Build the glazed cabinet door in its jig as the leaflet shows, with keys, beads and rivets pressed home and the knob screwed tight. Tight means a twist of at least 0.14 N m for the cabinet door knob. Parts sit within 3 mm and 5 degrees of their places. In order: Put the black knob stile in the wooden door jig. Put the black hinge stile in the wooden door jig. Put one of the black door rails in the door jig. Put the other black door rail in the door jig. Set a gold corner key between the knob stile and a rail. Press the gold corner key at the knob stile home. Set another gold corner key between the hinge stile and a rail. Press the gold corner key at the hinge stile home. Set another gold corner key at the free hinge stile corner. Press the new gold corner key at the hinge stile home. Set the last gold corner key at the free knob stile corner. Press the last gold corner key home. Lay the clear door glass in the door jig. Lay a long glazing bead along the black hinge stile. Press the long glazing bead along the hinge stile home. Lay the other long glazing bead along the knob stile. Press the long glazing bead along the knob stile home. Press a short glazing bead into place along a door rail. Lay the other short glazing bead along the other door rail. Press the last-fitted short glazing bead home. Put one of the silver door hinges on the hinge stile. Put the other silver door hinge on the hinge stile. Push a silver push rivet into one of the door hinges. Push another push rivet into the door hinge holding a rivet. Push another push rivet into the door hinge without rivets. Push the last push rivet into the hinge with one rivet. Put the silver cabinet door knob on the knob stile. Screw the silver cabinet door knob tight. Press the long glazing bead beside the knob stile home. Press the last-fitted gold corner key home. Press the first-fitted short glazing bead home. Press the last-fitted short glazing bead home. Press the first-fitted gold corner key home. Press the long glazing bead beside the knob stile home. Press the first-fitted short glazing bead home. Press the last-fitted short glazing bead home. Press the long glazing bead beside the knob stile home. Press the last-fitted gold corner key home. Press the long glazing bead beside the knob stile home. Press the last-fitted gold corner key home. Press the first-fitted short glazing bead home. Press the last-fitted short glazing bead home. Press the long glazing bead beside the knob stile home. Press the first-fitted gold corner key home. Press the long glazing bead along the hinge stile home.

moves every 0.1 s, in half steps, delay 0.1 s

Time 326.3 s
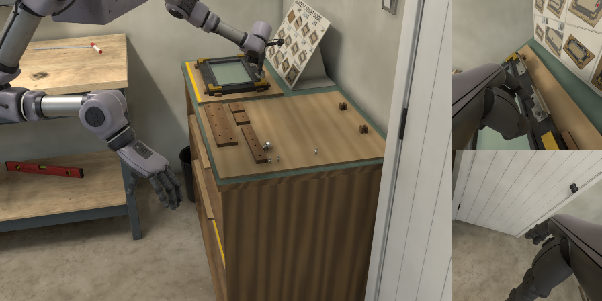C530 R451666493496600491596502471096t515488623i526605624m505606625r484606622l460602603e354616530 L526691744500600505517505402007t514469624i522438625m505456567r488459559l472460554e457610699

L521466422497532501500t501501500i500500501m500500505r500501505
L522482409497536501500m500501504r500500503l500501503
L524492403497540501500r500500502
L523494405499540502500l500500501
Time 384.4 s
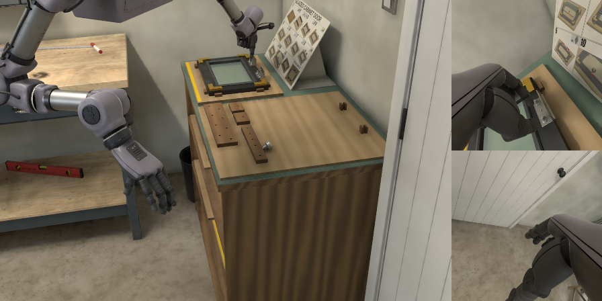C530 R448666491494600492589502455096t515488623i526605624m505606625r484606622l460602603e359616545 L520687780500600505518505402009t515470624i522436625m505457573r489460565l473462559e477584714

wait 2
Lt500501501i500498501m500500501
Lt500510502i501488503m500499512
Lt500524502i502475503m500486535
Lt500534499i503465499m500463546
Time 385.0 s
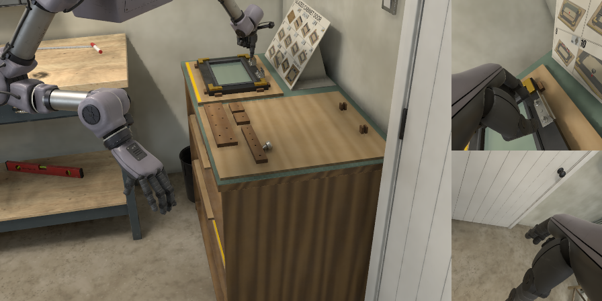C530 R448666491494600492589502455096t515488623i526605624m505606625r484606622l460602603e359616545 L520687780500600505518504402014t514473625i522432627m505457578r489460566l473462559e477583715

Lt501531497i503472496m500443535
Lm500454515
Lm500473502
Lm500490499
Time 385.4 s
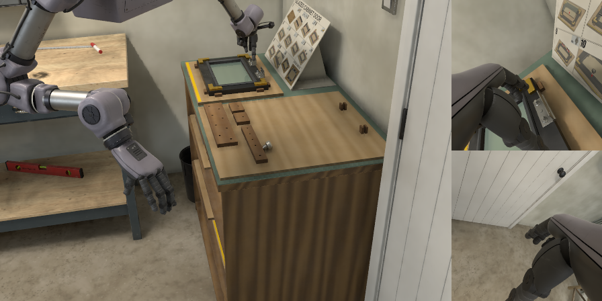C530 R448666491494600492589502454096t515488623i526605624m505606625r484606622l460602603e359616545 L520687780500600505518504402095t515510624i526396625m505403626r489460566l473462559e477583715

hold
L510500487500504500500t500493501i500504501m500504499
L526498466497512501500t500489501i499507501m500508500
L545494441497522503500t500487501i499509500m500510500
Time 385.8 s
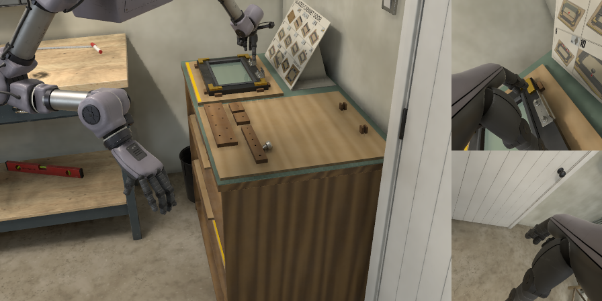C530 R448666491494600492589502455096t515488623i526605624m505606625r484606622l460602603e359616545 L520687779500600505517504402096t515510624i526396625m505395625r489460566l473462559e477582715

L560490419497530503500t499489500i499509500m500510500
L567490407495532502500t499490500i499509500m500511500
L569492403495534502500t500489500i499510500m500511500
L569492403495534502500t500489500i499511500m500511500
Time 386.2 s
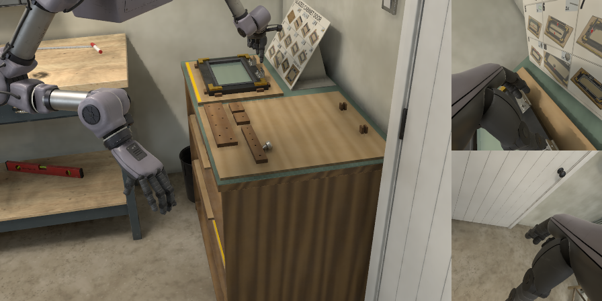C530 R448666491494600492589502455096t515488623i526605624m505606625r484606622l460602603e359616545 L531685764499600502498502400071t515495624i525409626m505409625r489460566l473462559e481575717

L567492403494536504500t500495500i499511500m500510500
L568492401494536504500t500497500i500505500m500505500
L565492402495538502500t500497500i500504500m500505500
L561492400495538502500i500503500m500504500
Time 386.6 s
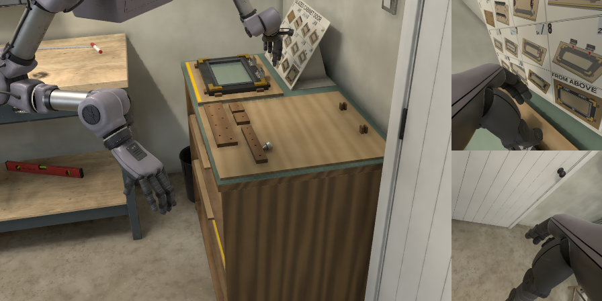C530 R448666491494600492589502454096t515488623i526605624m505606625r484606622l460602603e359616545 L545683744497600500473499404050t515486624i523421626m505421625r489460566l473462559e488571717

L561492400495538502500t500501500i500501500m500501500
L560492399496538500500t500495499i500504499m500502499r500500499
L555494400496540500500t500499500i500501500m500501500r500500501
L548496401496542500500t500498500i500501500r500500501
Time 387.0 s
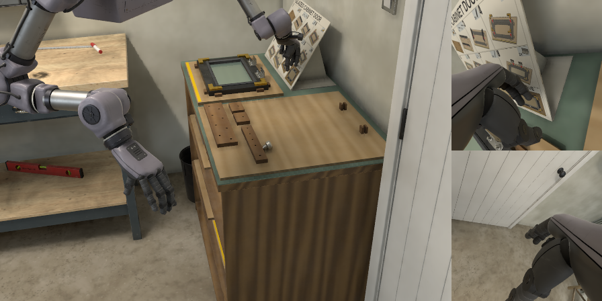C530 R448666491494600492589502454096t515488623i526605624m505606625r484606622l460602603e359616545 L556682726495600498451496413046t515484624i523423626m505424625r489460566l473462559e489574716

L544496406494540499500
L539496406495540498500
L534496408495540498500
L527498409493540497500
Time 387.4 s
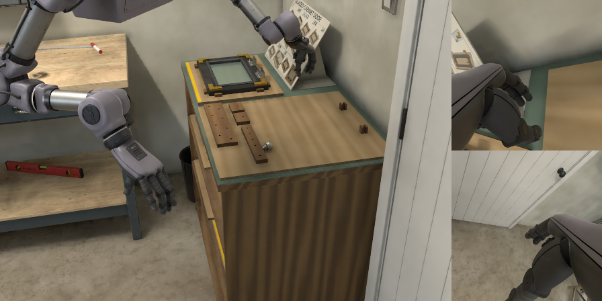C530 R448666491494600492589502454096t515488623i526605624m505606625r484606622l460602603e359616545 L567680703494600496426493433042t515481624i523425625m505425625r489460567l473462559e486585712

L522498416492540499500
L517498418490540498500
L512500422490538498500
L506500422490540498500
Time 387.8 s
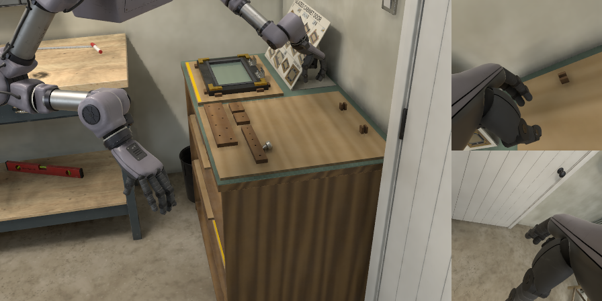C530 R448666491494600492589502454096t515488623i526605624m505606625r484606622l460602603e359616545 L572680685494600493410491457042t515481624i523425625m505425625r489460567l473462559e484594708

L502502426490538498500
L498502431490538498500
L493502431488540497500
L489502436487538499500
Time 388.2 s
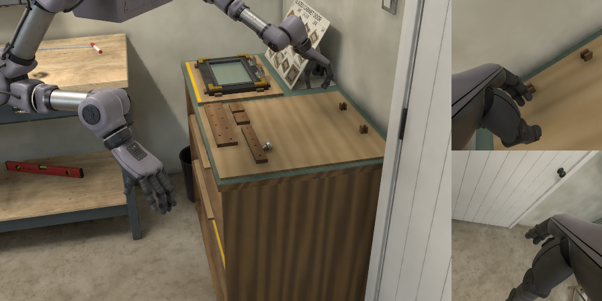C530 R448666491494600492589502454096t515488623i526605624m505606625r484606622l460602603e359616545 L573680670493599488402491484042t515481624i523425625m505425625r489460567l473462559e482600704

L485504434485538500500
L482504437485538500500
L477504442486538502500
L474504445486538502500
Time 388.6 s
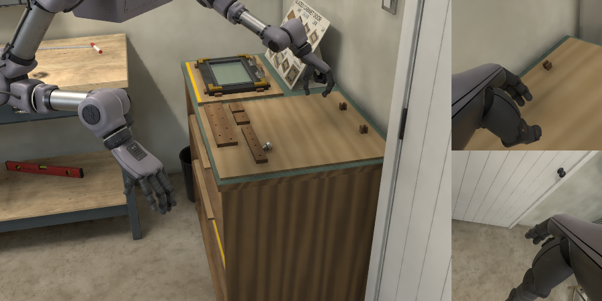C530 R448666491494600492589502454096t515488623i526605624m505606625r484606622l460602603e359616545 L570681656489598481401492512042t515481624i523425625m505425625r489460567l473462559e481603702

L472504444486538502500
L469506447485538504500
L468508449484538506500
L465508450483538508500
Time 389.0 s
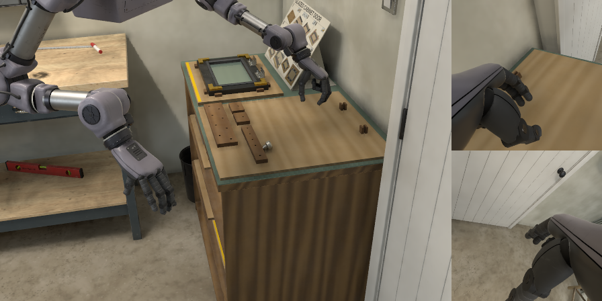C530 R448666491494600492589502455096t515488623i526605624m505606625r484606622l460602603e359616545 L564682644482595476408492539042t515481624i523425625m505425625r489460567l473462559e482604701

L463508451485538509500
L458508451485538509500
L457508453484538511500
L457508453486538511500
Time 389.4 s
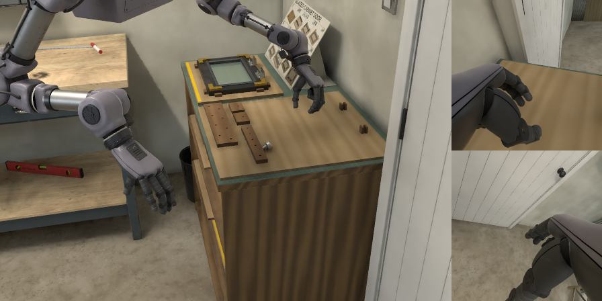C530 R448666491494600492589502454096t515488623i526605624m505606625r484606622l460602603e359616545 L556683634470591472423494563042t515481624i523425625m505425625r489460567l473462559e484608697

L457508453487538514500
L455510454487536514500
L454510456487536514500
L452510455489538515500
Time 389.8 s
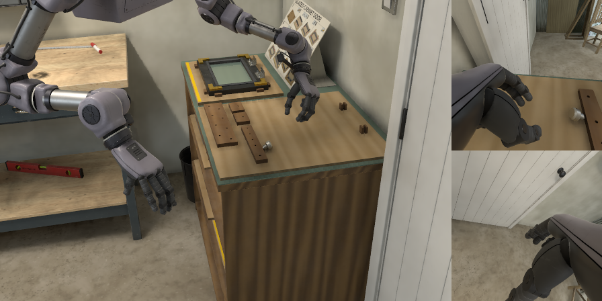C530 R448666491494600492589502454096t515488623i526605624m505606625r484606622l460602603e359616545 L546685624456586473442496581042t515481624i523425625m505425625r489460567l473462559e486614689

L454510456491538516500
L454512456491536516500
L455518458491534516500
L464524467493528512500
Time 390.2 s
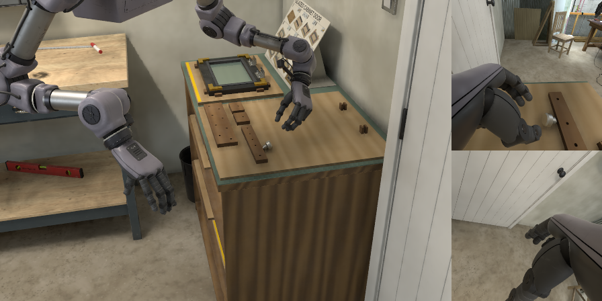C530 R448666491494599492589502454096t515488623i526605624m505606625r484606622l460602603e359616545 L536687615442579480466498594042t515481624i523425625m505425625r489460567l473462559e487623677

L478528480497516507500
L492524494499508502500
hold
L500504500500500500500
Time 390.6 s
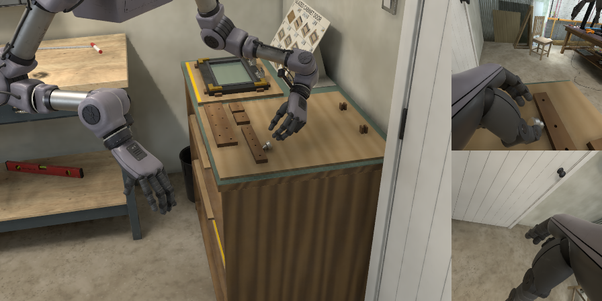C530 R448666491494600492589502454096t515488623i526605624m505606625r484606622l460602603e359616545 L530692610435575486479500598042t515481624i523425625m505425625r489460567l473462559e488627667

hold
hold
L491514496500496500500
L483528495502492501500
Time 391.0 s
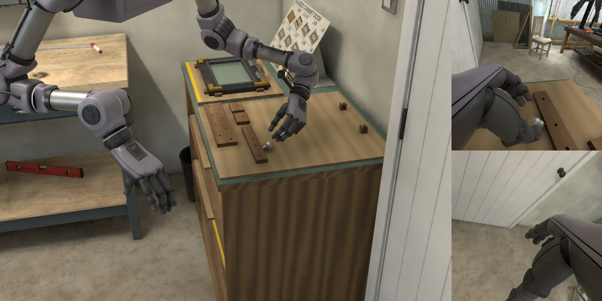C530 R448666491494600492589502455096t515488623i526605624m505606625r484606622l460602603e359616545 L530692610435575486479500598042t515481624i523425625m505425625r489460567l473462559e488628666

L480536496501492503500
L487536499t500499500i500502500m500502500
L495532498500498500500t500496500i500505500m500505500
L496524498
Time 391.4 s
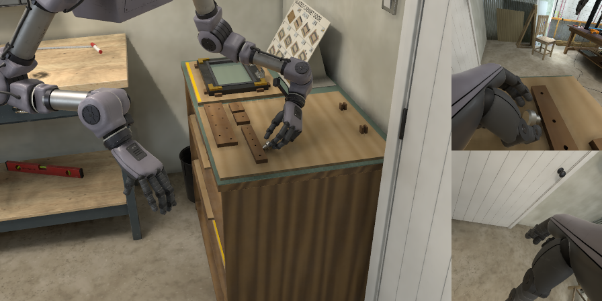C530 R448666491494600492589502454096t515488623i526605624m505606625r484606622l460602603e359616545 L527699609435574483475500597040t515481624i523426625m505426625r489460567l473462559e486629664

L500514500t500496500i500505500m500505500
Lt500496500i500505500m500505500
Lt500496500i500505500m500505500
Lt500496500i500505500m500505500
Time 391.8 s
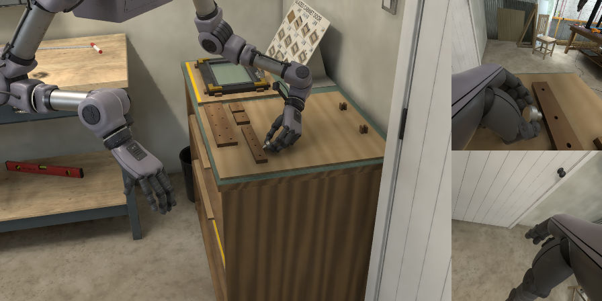C530 R448666491494600492589502454096t515488623i526605624m505606625r484606622l460602603e359616545 L527702609435574483474499597028t515476624i522433625m505433625r489460567l473462559e486630662

Lt500496500i500505500m500505500
Lt500501500i500505500m500501500
Lt500496499i500502499m500501499r500500499
Lt501489497i500503498m500503498r500500497l500500498
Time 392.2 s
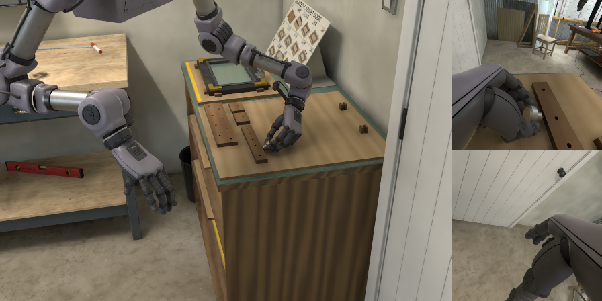C530 R448666491494600492589502454096t515488623i526605624m505606625r484606622l460602603e359616545 L527702609435574483474499597024t515475625i522437626m505436626r489460567l473462559e486630662

Lt501484496i500505498m500506498
Lm500506498r500500497l500500497
L500498500t501491498i500505499m500504499r500500497
L500480500r500500497l500500498
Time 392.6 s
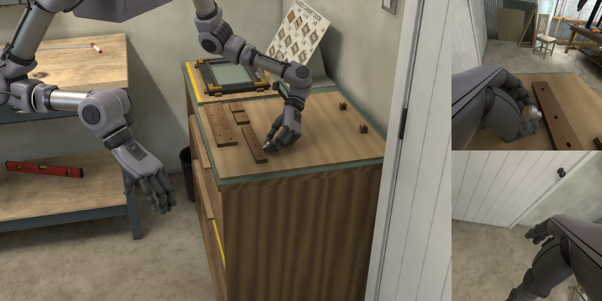C530 R448666491494600492589502455096t515488623i526605624m505606625r484606622l460602603e359616545 L527702609435574483474499597022t515472624i522436625m505436625r489460563l473462556e486630662

L499462497499500497500m500505498r500500497l500500498
L496454494500506489500r500500497l500500498
L491460490504512480500
L489472484506518472500t501490498r500499497l500499498
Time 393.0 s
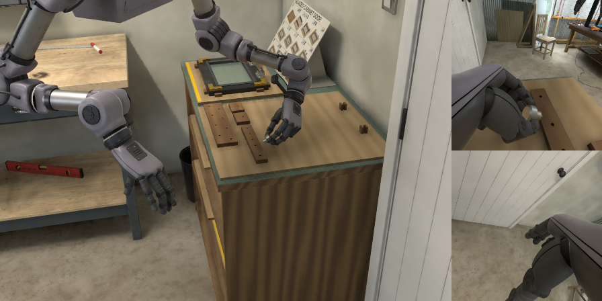C530 R448666491494600492589502455096t515488623i526605624m505606625r484606622l460602603e359616545 L527695609439578485477500597022t515473624i522436625m505436625r489460559l473462554e484629666

L488482484505520469500t501489497i500506498
L488488484505520469500t501487497i499507498m500506498l500499498
L486490483503520469500t501491498i500505499m500504499r500499499l500499499
L486490483501520468500t501490498m500505499r500498499l500499499
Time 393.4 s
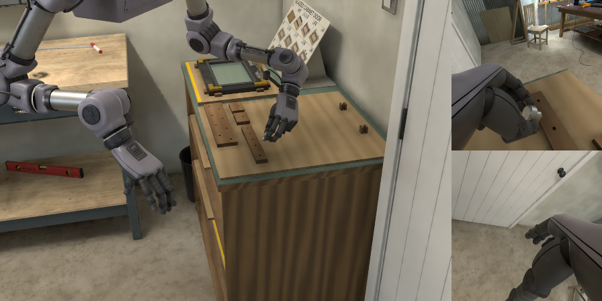C530 R448666491494600492589502454096t515488623i526605624m505606625r484606622l460602603e359616545 L525692606456589496490500600022t515473624i522436625m505436625r488459556l473461552e476630665

L485490485501520468500t501491498l500499499
L487492485501520468500
L487492485499520467500
L487492485497520468500m500504498
